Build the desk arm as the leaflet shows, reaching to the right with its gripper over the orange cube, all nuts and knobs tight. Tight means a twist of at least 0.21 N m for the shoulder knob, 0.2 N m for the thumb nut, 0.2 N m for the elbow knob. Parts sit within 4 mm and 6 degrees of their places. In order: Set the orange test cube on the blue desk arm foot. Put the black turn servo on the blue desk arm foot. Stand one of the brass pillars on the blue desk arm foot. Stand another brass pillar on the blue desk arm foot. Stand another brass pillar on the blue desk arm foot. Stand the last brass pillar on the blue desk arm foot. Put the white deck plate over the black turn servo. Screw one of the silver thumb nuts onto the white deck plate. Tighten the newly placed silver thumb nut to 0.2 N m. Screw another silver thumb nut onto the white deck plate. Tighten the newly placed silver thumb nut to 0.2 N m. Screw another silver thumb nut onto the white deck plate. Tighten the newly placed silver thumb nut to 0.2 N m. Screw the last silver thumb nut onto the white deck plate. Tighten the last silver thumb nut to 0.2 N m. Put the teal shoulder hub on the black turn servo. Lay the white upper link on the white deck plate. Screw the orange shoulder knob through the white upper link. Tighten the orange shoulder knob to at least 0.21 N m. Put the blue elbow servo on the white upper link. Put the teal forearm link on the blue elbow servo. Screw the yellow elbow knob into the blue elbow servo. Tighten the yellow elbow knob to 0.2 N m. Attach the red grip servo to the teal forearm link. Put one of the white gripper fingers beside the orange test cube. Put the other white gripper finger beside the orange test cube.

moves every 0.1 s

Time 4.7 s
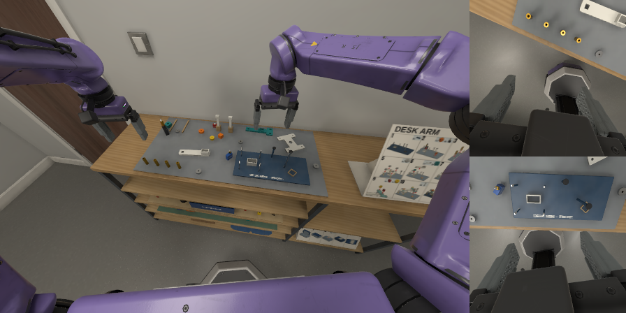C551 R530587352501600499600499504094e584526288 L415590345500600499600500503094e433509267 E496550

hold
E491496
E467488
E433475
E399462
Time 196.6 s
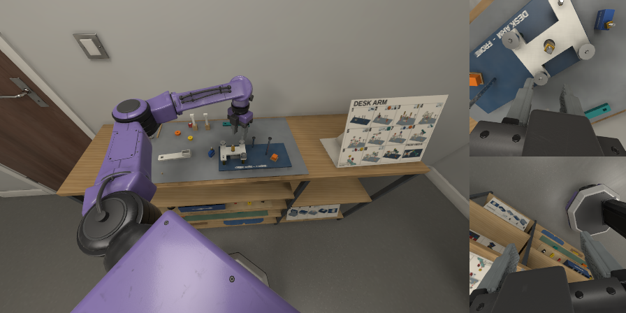C552 R615583255499600499434499425094e614550174 L504624381501600501424500565042e431570342 E534552

L444488510499465500500
L434503512499460500500e457503482
L433509513500458500500e457507479
L432510513500457500500
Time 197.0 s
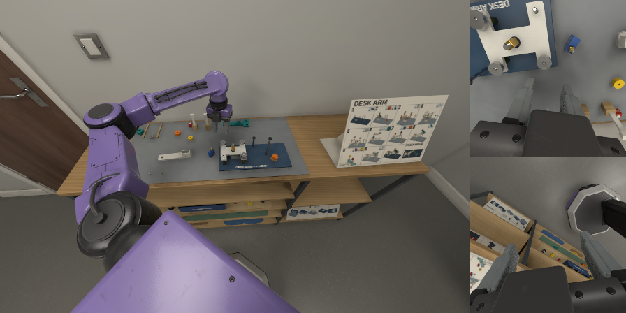C552 R615582255499600499434499425094e614550173 L482624385501600501403501523042e417570336 E534552

L433510513500457501500
L433509512499457500500
L433510513499458500500
L433510513500458500500
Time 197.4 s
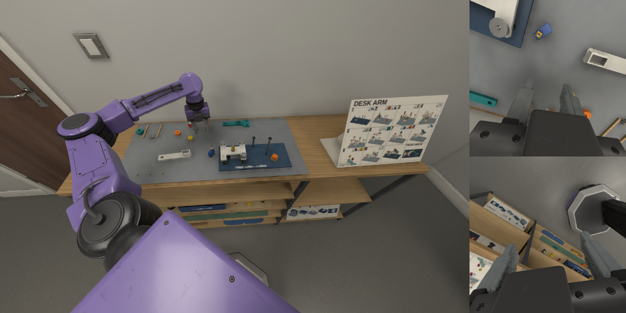C552 R615582255499600499434499425094e614550173 L459627390501600501404501471042e404571328 E534552

L432510513500458501500
L433510512500457501500
L433510512500457501500
L433511512500458500500
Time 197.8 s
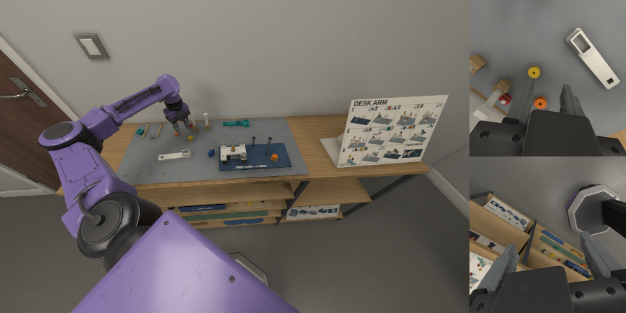C552 R615582255499600499434499425094e614550173 L436631394500600501431500427042e397573321 E534552

L433510512500458500500
L433510512500458500500
L433511513500457501500
L433511513500457501500
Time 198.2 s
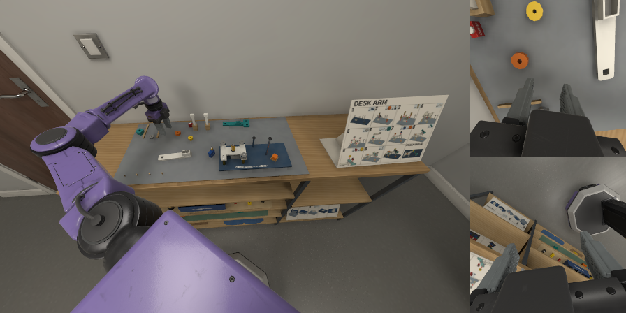C552 R615582255499600499434499425094e614550173 L413635399500600500476500403042e394574318 E534552

L434511513500458501500
L438511512500461500500
L445512511500466500500
L462514508501476501500
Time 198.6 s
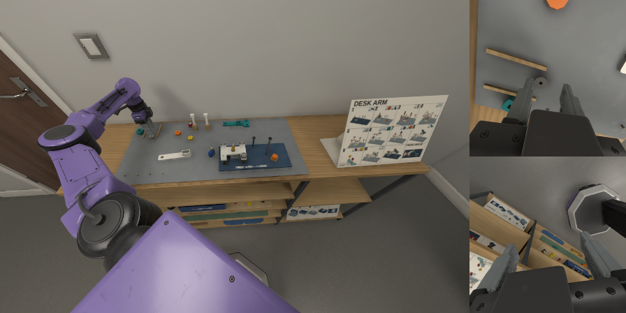C552 R615582255499600499434499425094e614550173 L394638403500600499518499402042e396574320 E534552

L479516505501486501500
L493512502
hold
hold
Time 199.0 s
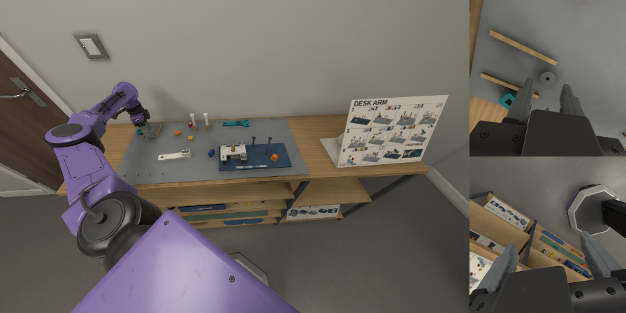C552 R615582255499600499434499425094e614550173 L389642404499600500530500405042e398575322 E534552

hold
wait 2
L501511501
L502522502
L502528501
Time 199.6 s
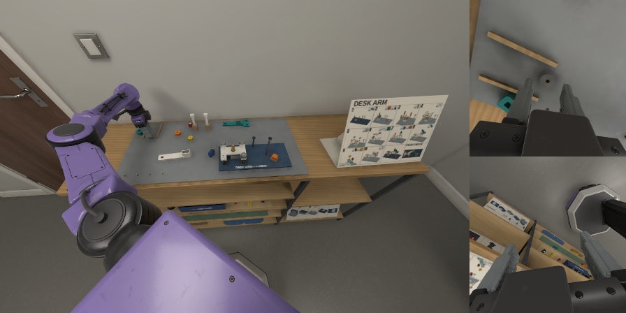C552 R615582255499600499434499425094e614550174 L389646404499600500530500404042e399575323 E534552

L501524501
L501515501
hold
L500501500
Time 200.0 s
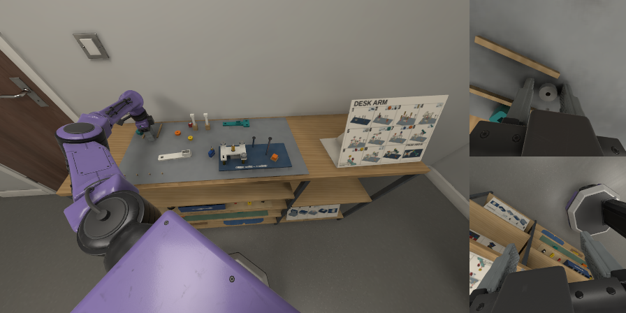C552 R615582255499600499434499425094e614550173 L390652404499600500530500404042e401576324 E534552

hold
L500500499500500500460
hold
hold
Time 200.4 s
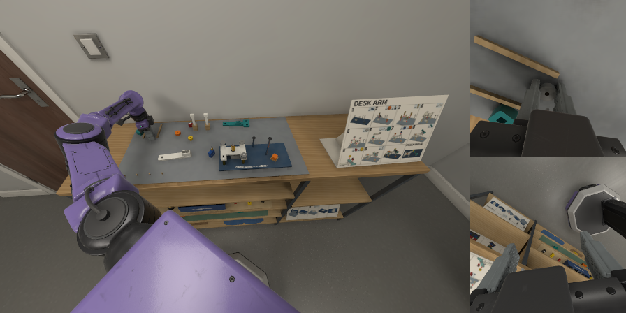C552 R615582255499600499434499425094e614550173 L390652404500600500530500404025e400576324 E534552

hold
L500498500
L500487500
L500475501
L500470500
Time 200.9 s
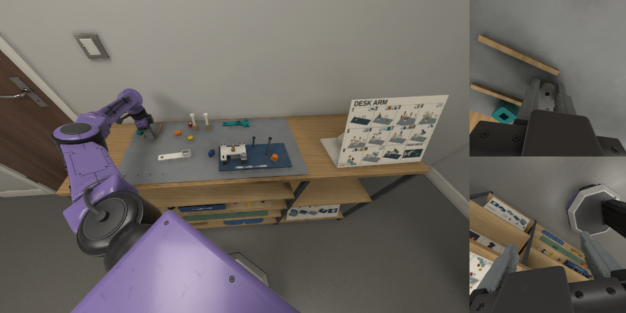C552 R615582255499600499434499425094e614550173 L390649404499600500530501404025e399575323 E534552

L501473500
L500483500
hold
hold
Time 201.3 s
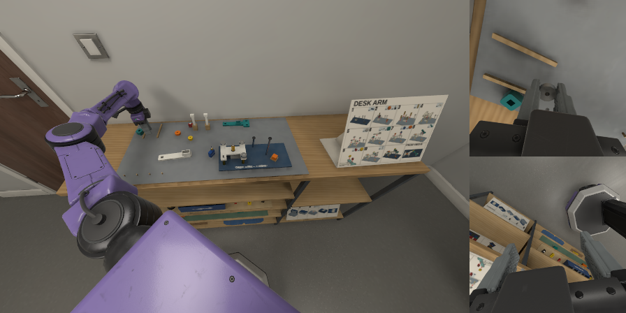C552 R615582255499600499434499425094e614550173 L390641405499600500530501404025e398574323 E534552

hold
hold
L516498492500490500500
L533495484500480500500
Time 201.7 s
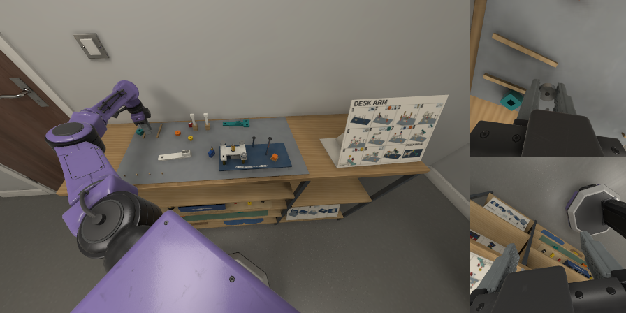C552 R615582255499600499434499425094e614550173 L391641404499600500532500405025e398574322 E534552

L550491476500470500500
L558489472499465500500
L562489471499463499500
L565490471499462499500
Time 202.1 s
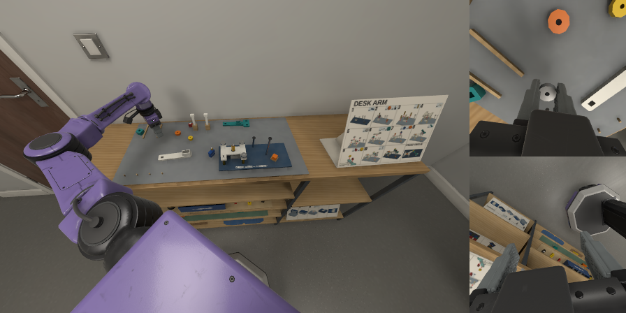C552 R615582255499600499434499425094e614550174 L406639397499600501561501421025e391576314 E534552

L565490471499461499500
L566490470499461499500
L565489470499461499500
L565490470499462499500
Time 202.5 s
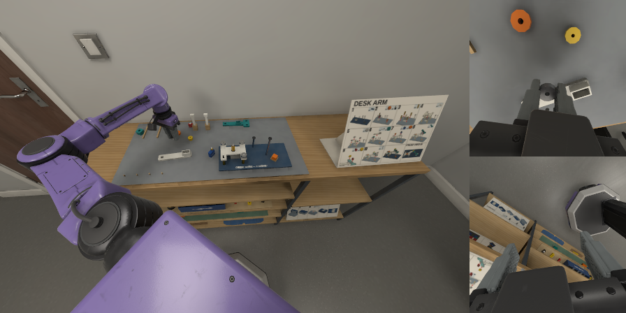C552 R615582255499600499434499425094e614550173 L432635385499600500592501462025e390576312 E534552

L565490470499461499500
L565490470499461500500
L565490470500461500500
L565489470500462500500
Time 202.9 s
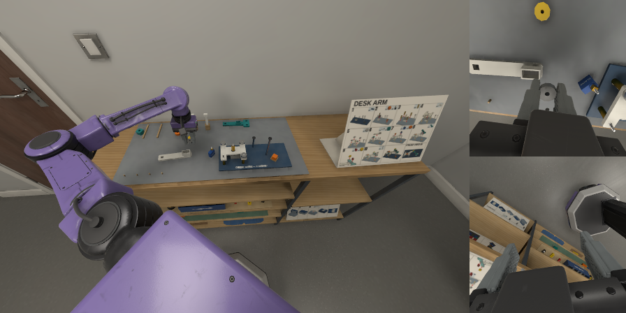C552 R615582255499600499434499425094e614550173 L451632376499600499600501502025e393575316 E534552

L565489470500462499500
L564490470499462499500
L563491471499462499500
L559494473500464499500
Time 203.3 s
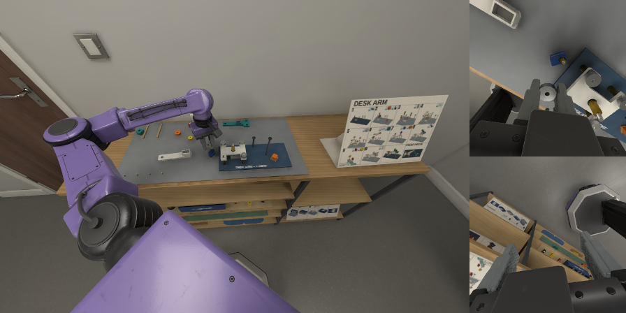C552 R615582255499600499434499425094e614550173 L475628365500600499586501551025e401571325 E534552

L547500479500472499500e526494522
L533507485500480499500e519498515
L517512492e510503508
L507512497500495499500
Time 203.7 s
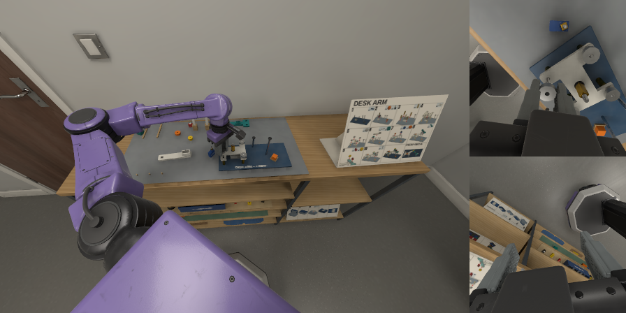C552 R615582255499600499434499425094e614550173 L488629359500600499569500573025e408570331 E534552

L501508499
hold
hold
L500500500
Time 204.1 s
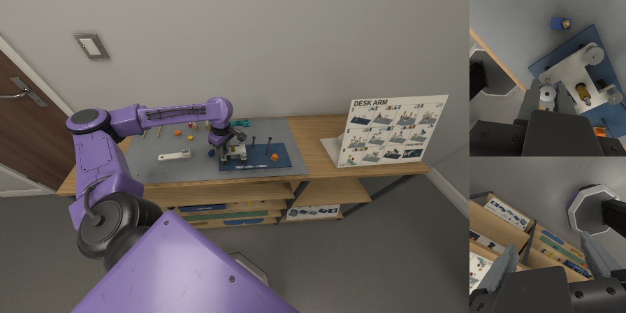C552 R615582255499600499434499425094e614550173 L489631359501600499568500573025e408570331 E534552

hold
hold
L500503500
L499506500
L499509500
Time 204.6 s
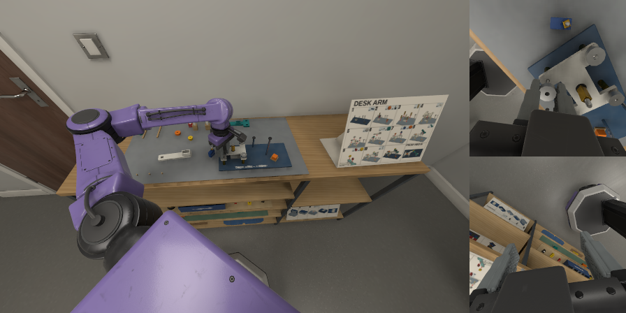C552 R615582255499600499434499425094e614550173 L489633359501600499568500573025e408571331 E534552

L499509500
L499507500
L500503500
hold
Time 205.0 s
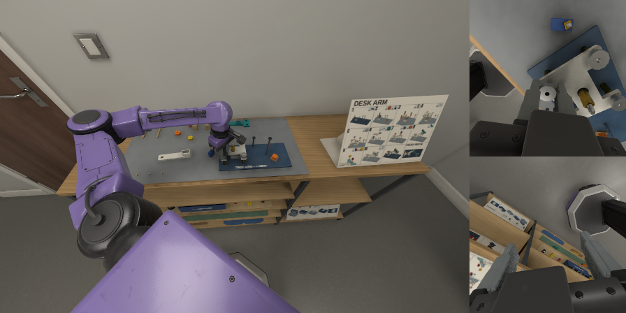C552 R615582255499600499434499425094e614550173 L488635359501600499568500573025e408571331 E534552

hold
L500504500
L501508501500504500500
L501508500500523501500
L501504500500545500500
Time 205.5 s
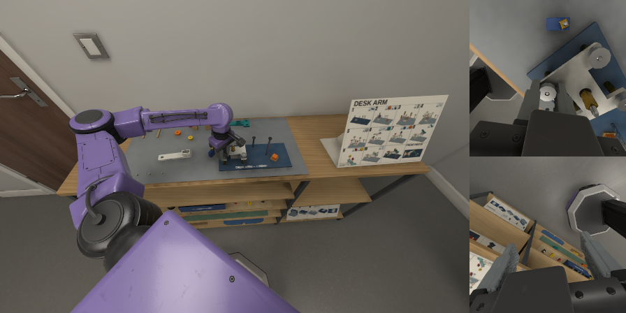C552 R615582255499600499434499425094e614550173 L489637359500600499578501563025e409571331 E534552

L501501500500562499500
L501501500500568499500e499504500
L501501500500570500500
L500501500500570500500
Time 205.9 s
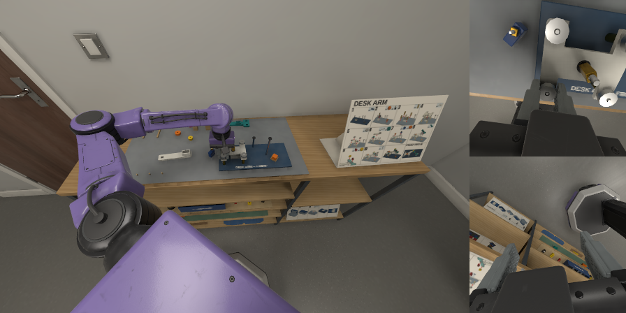C552 R615582255499600499434499425094e614550174 L489637358499600499600501499025e409572331 E534552

L500501500500570500500
L500501500500569500500e498504500
L500501500500569500500
L500501500500570500500
